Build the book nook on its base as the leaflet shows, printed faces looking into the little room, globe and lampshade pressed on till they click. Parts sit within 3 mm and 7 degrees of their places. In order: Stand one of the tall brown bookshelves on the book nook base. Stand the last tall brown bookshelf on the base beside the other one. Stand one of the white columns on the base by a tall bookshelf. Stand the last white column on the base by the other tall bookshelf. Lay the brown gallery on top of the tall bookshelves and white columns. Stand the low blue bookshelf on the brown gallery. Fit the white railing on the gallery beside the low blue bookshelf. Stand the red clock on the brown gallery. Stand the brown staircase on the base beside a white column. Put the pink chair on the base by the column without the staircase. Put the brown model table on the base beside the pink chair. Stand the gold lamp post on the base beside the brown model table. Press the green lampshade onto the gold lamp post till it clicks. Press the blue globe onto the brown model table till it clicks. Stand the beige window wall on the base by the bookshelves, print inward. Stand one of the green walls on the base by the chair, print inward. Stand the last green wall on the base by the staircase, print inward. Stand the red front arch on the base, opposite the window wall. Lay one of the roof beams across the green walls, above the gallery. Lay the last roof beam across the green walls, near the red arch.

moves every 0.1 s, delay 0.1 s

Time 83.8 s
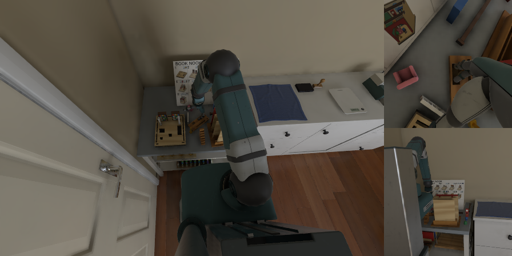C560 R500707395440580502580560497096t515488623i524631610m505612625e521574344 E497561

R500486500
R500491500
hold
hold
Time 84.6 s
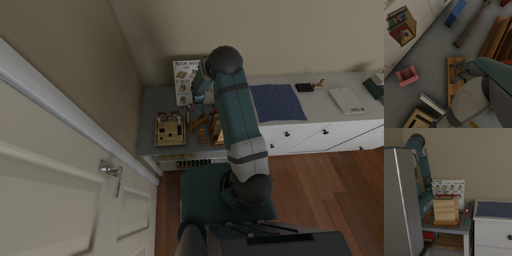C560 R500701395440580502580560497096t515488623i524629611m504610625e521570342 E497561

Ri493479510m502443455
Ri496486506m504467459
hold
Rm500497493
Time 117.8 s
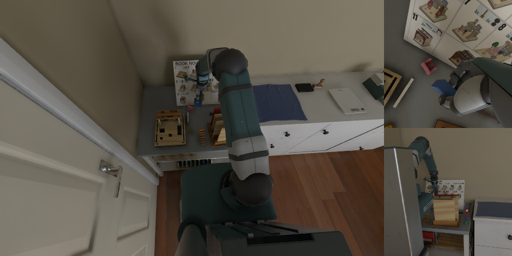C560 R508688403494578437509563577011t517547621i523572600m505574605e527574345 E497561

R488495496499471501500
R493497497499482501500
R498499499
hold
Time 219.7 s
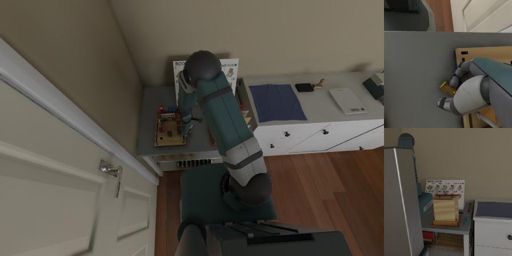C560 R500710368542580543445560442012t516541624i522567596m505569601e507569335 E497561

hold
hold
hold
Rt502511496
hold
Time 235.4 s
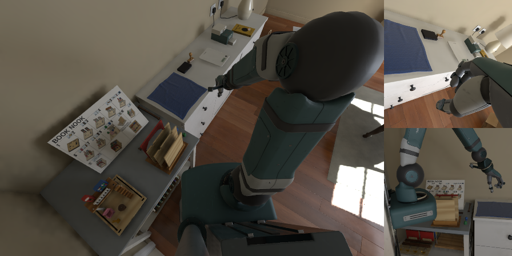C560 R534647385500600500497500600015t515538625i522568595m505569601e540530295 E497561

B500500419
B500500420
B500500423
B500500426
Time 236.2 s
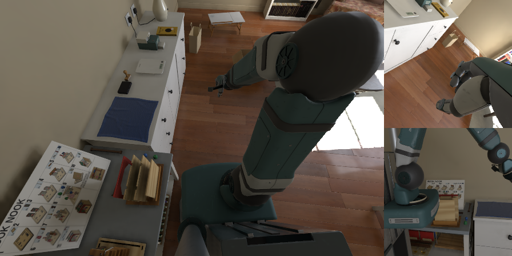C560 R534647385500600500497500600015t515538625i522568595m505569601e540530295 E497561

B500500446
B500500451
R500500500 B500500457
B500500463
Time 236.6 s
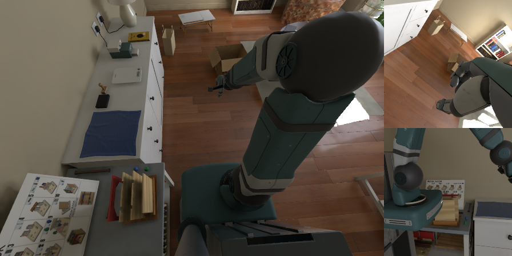C560 R534647385500600500497500600015t515538625i522568595m505569601e540530295 E497561

B500500468
B500500474
R500500500 B500500480
B500500487
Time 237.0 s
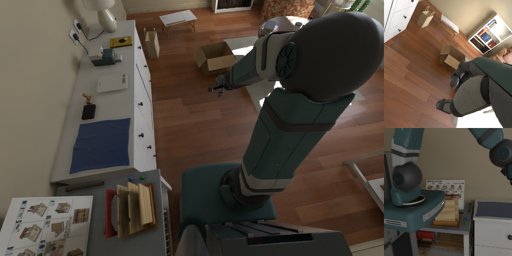C560 R534647385500600500497500600015t515538625i522568595m505569601e540531295 E497561

R499499500 B500500493
B503500498
R500500500 B513500500
B526500501
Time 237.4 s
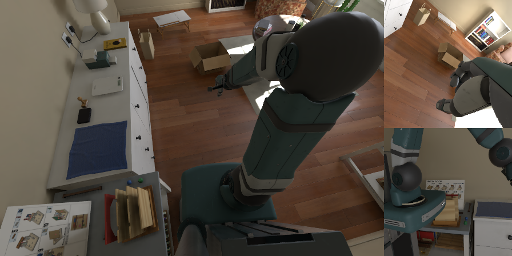C560 R534646385500600500497500600015t515538625i522568595m505569601e540530295 E497561

B538500500
B548500500
B556500500
B560500500
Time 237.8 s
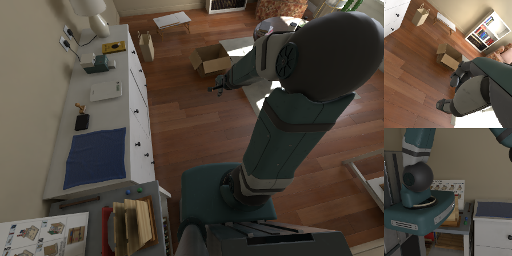C560 R534646385500600500497500600015t515538625i522568595m505569601e540530295 E497561

B561500500
B559500500
B554500500
B545500500
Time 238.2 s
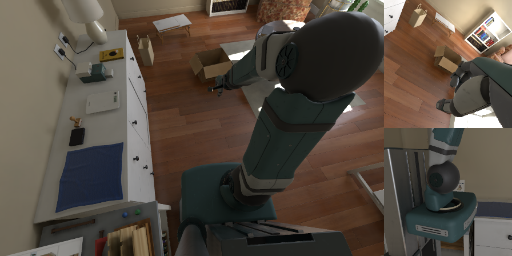C560 R534647385500600500497500600015t515538625i522568595m505569601e540530294 E497561

B533500500
B521500500
hold
B501500503
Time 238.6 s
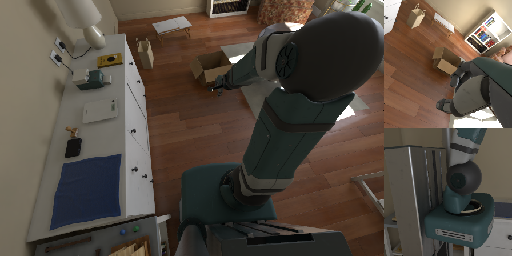C560 R534647384500600500497500600015t515538625i522568595m505569601e540531294 E497561

B499500509
B500500517
B500500523
B500500529
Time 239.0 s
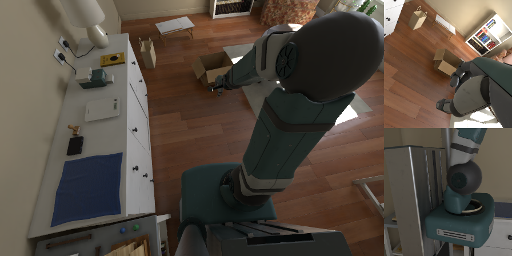C560 R534646385500600500497500600015t515538625i522568595m505569601e540530295 E497561

B500500535
R499500500 B500500541
B500500546
B500500552
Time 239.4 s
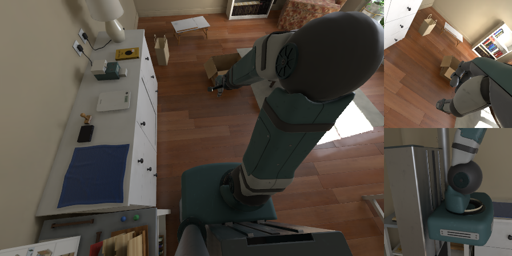C560 R533647385500600500497500600015t515538625i522568595m505569601e540531295 E497561

B500500556
B500500560
B500500565
R499500500500499500500 B500500570
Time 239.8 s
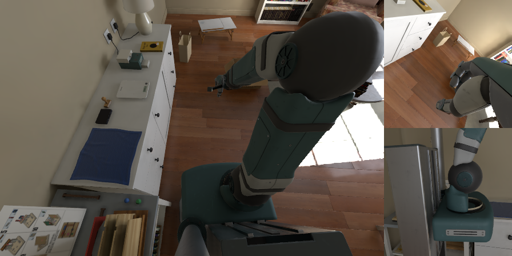C560 R533647385500600500497500600015t515538625i522568595m505569601e540531295 E497561

B500500573
B500500575
R500499500500500500500 B500500578
B500500581
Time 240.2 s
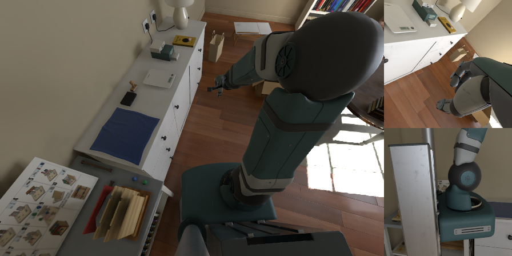C560 R533647385500600500497500600015t515538625i522568595m505569601e540531295 E497561

R500500499 B500500582
B500500583
R500500500 B500500584
B500500585
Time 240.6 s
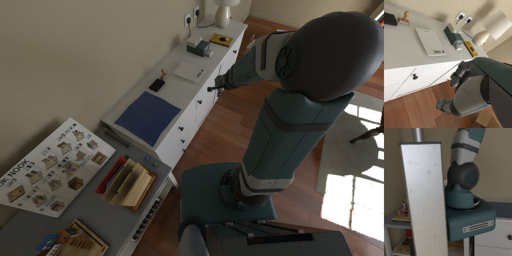C560 R533647385500600500497500600015t515538625i522568595m505569601e540530295 E497561

B500500584
B500500584
B500500582
B500500580
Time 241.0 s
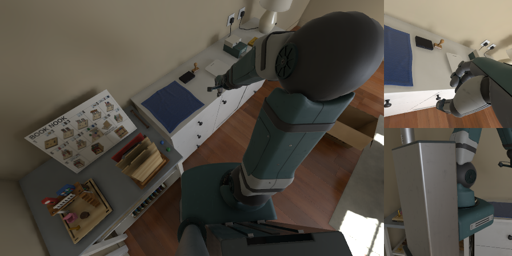C560 R533646385500600500497500600015t515538625i522568595m505569601e540530295 E497561

B500500578
B500500575
B500500573
B500500569
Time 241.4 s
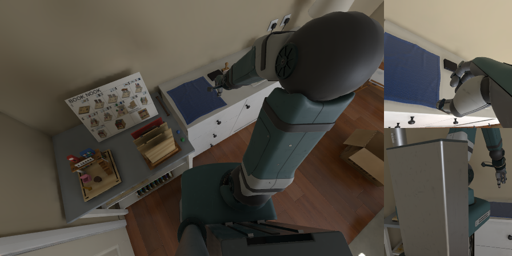C560 R533646385500600500497500600015t515538625i522568595m505569601e540530295 E497561

B500500564
B500500560
B500500556
R501500500 B500500551
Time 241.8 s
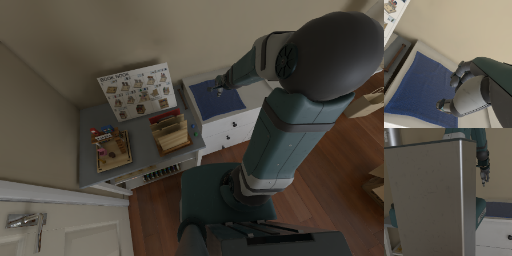C560 R533646385500600500497500600015t515538625i522568595m505569601e540530295 E497561

B500500545
B500500540
B500500534
B500500528
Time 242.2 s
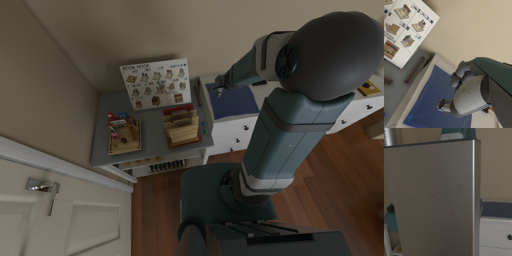C560 R534646385500600500497500600015t515538625i522568595m505569601e540530295 E497561

B500500521
B500500515
R501500500 B500500509
B502500504
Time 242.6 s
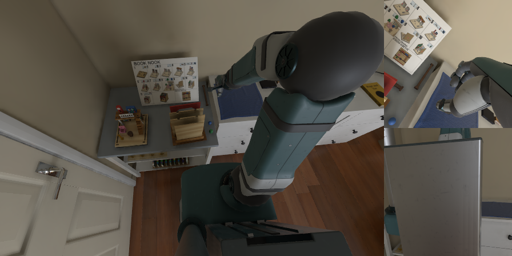C560 R534646385500600500497500600015t515538625i522568595m505569601e540530295 E497561

B511500500
B523500499
B527500499
B519500500
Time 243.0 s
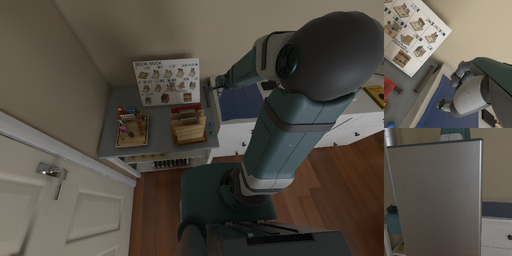C560 R534646385500600501497499600015t515538625i522568595m505569601e540530296 E497561

hold
hold
hold
hold
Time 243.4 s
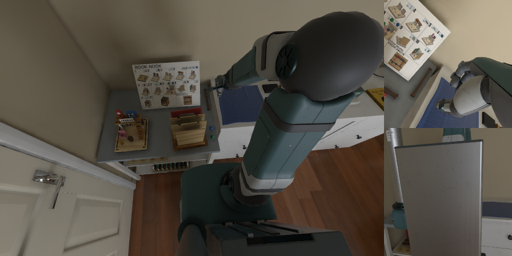C560 R534646385500600500497500600015t515538625i522568595m505569601e540530295 E497561

hold
hold
hold
hold
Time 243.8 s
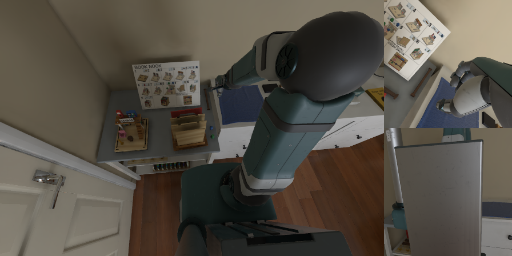C560 R534646385500600500497500600015t515538625i522568595m505569601e540530295 E497561

E502499
E519498
E547497
E577495
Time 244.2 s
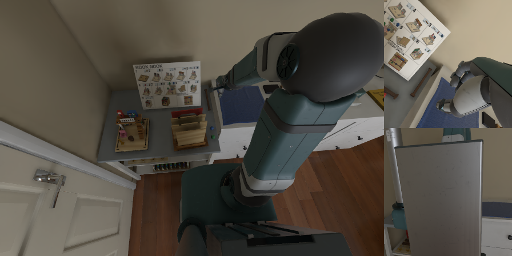C560 R536647384500600500499500600015t515538625i522568595m505569601e541531294 E498561

E592494
E586495
E560497
hold
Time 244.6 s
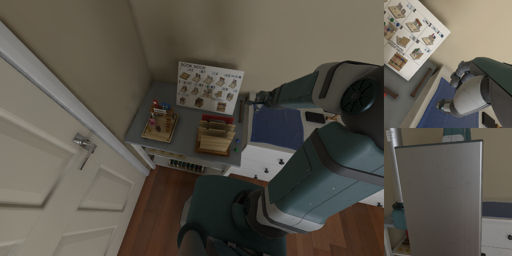C559 R584647362500600500533500594015t515538625i522568595m505569601e558531276 E518560

hold
hold
hold
hold
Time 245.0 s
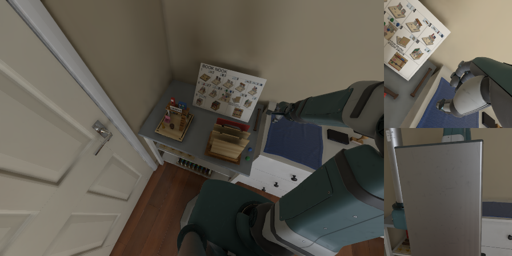C559 R597647352500600500543500590015t515538625i522568595m505569601e562531269 E524560

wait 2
Rt500497500i500501506m500501501
Rt500484502i500509521m500505507
Rt500466502i500525529m501519519
Rt501460500i501535521m501529521
Rt500465496m502529514
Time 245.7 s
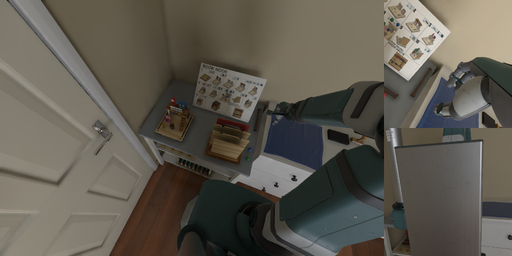C559 R597647352500600500543500590038t515523627i522579617m505575610e562531269 E524560

Rt500479496
Ri501503499m501510501
hold
hold
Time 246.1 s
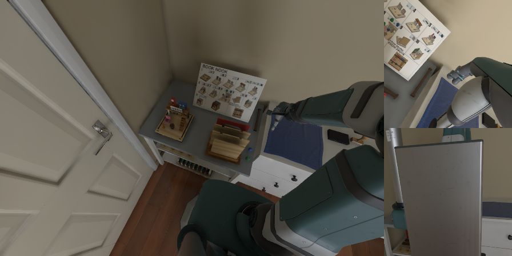C559 R597647352500600500543500590096t515489623i523605625m507604625e562531269 E524560

R496511494t500507501i500494501m500492500
R493524487t500516501i500488500m500487500
R490538483500499500500i500489500m500487500
R489551480t500512500m500487500
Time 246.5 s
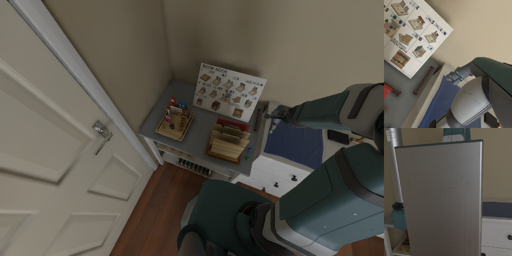C559 R596652349500600500543500590088t515495624i524598627m507599625e563531271 E524560

R488557479500499500500t500512500i500491499m500488500
R488557479500499499500t500514500i500488500m500488500
R488556479500498499500t500513500i500488500m500488500
R488557479t500509500i500488500m500490500
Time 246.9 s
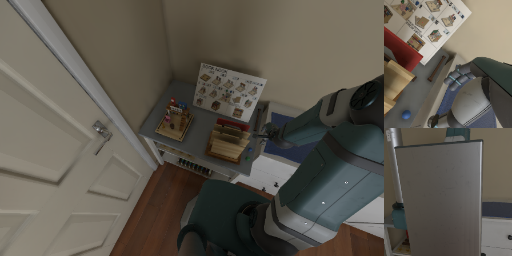C559 R591675340501600500541500591058t515512625i524585625m506583625e570539287 E524560

R489556481499499500500i500497500m500497500
R490553483t500501500i500496500m500497500
R492544486500499500500t500505499i500496500m500496500
R495533491t501515497i499490499m500491498
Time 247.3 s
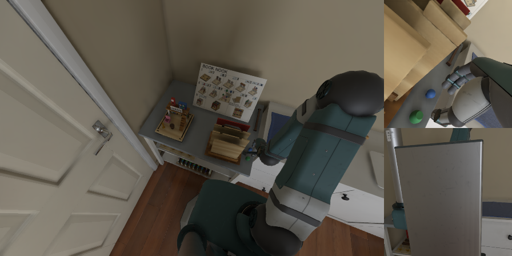C559 R586700332501600499540501592041t515520625i524577625m506575625e579559307 E524560

R497518495t500504500i500498500m500498500
Rt500496501m500502501
R500500500
hold
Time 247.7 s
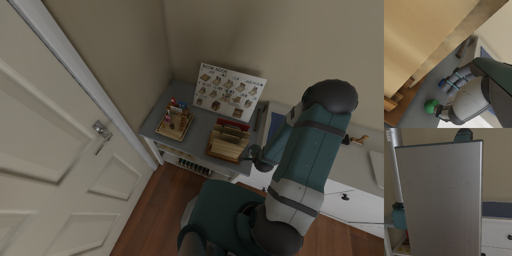C559 R585709329501600499539500592030t515526624i524571625m506571625e582569314 E524560

hold
hold
R501509499
R502518498500501500500
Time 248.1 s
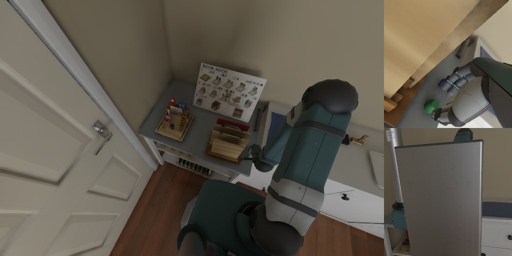C559 R585709330501600499539500592037t515521625i524573625m506573626e582569314 E524560

R502519499
R501516499
R500513499
R500509500
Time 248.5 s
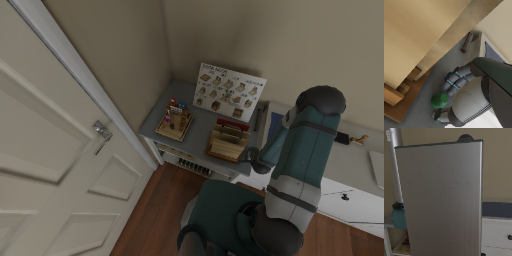C559 R585717329501600499540500592037t515521625i524573625m506573626e584577318 E524560

R500505500
hold
hold
Rt500506500i500495500m500494500
hold
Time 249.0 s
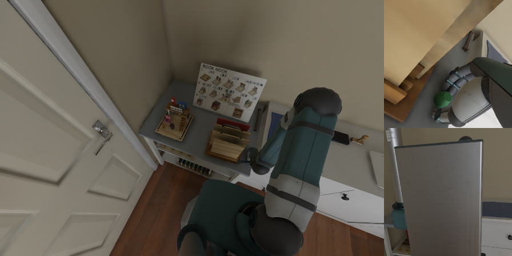C559 R585719329501600499540500592037t515521625i524573625m506573626e584580319 E524560

Ri500495500
Rt500506500i500495500m500495500
Rt501512497i499495499m500495498
Rt502523493i499490497m499490496
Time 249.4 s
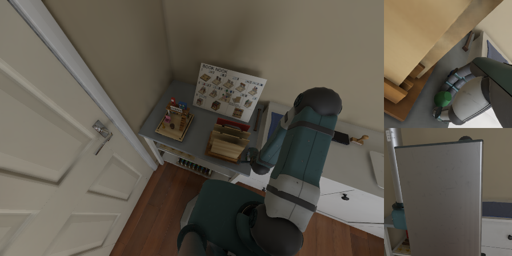C559 R585719329501600499540501592027t515524625i524567625m506567626e584580319 E524560

Rt502526491i498488496m499488495
Rt501516496i499492498m500492498
R500499500t501513496m500494498
R500495500t501512496i499493498
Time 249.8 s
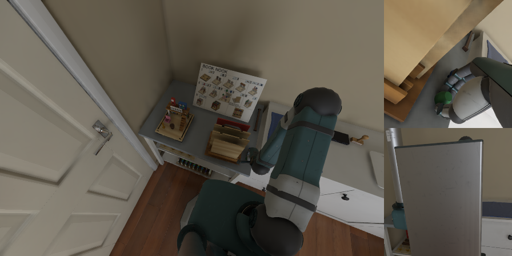C559 R585719329501600499540500592017t515531624i523564625m506563624e584580319 E524560

R500491500t501509498i499495499m500496499
R500487500t500507498i500496499m500497499
R500485500t500505499i500497499m500498499
R500490500t500504499i500498499m500498499
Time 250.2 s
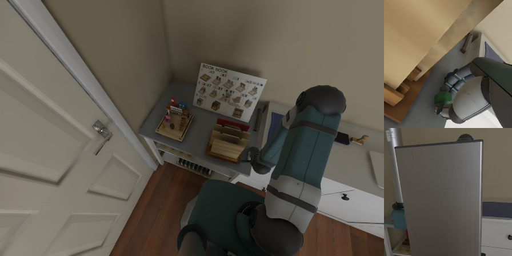C559 R585715329501600499540500592018t515530624i524565625m506563625e584576317 E524560

Rt500503499
hold
hold
R501496501495500502500t501506498i499497499
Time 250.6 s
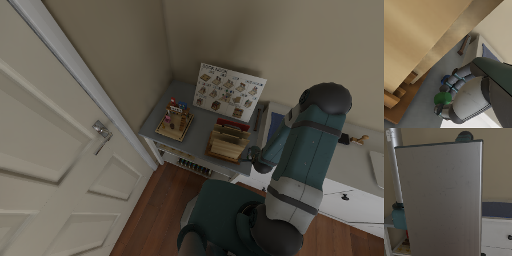C559 R585713329501600499540500592020t515529624i524565625m506563625e583573316 E524560

R502490503490500505500t501508498i499496499m500497499
R502475504487500506500t501509498i499495499m500496499
R501460503488500506500t501510498i499494499m500495498
R499448502493499503500
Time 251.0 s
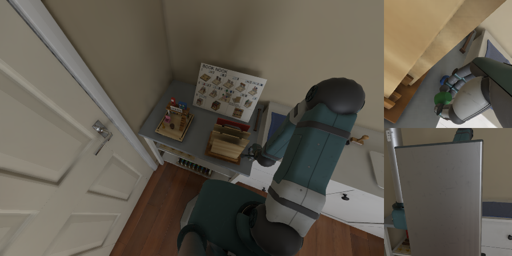C559 R585708330496599487540514591019t515530624i524565625m506563625e580563310 E524560

R497442502497499501500
R494440503499498500500t500508498i500496499m500496499
R490440504499496500500t500506498i500497499m500497499
R483442506499494500500t500504499m500498500
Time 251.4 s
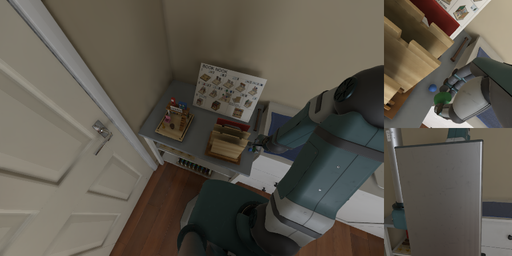C559 R584683331493598481537520590018t515530624i524564625m506563625e570541290 E524560

R476446509500492500500i499498500
R465455514500489500500t500503500m500499500
R454467518500485500500
R446482521500483500500t500502500i500499500
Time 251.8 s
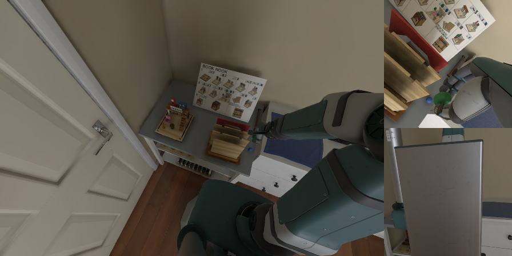C559 R574660334496598480526520594019t515530624i524565625m506563625e558530269 E524560

R441494523500482500500t501501499m500500499
R438500524500482501500
R437501523500482501500t500501500
R436500522500483501500
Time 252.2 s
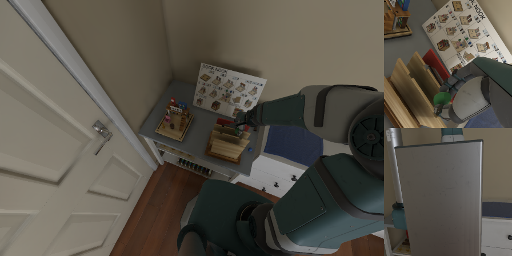C559 R552656343502598479500521598020t515529624i524565626m506563625e552530270 E524560

R436500522501484501500t500505499i499497499m500498500
R436501522501485501500
R437501522501486501500t501504499
R437500522501487501500t501502500i500498500
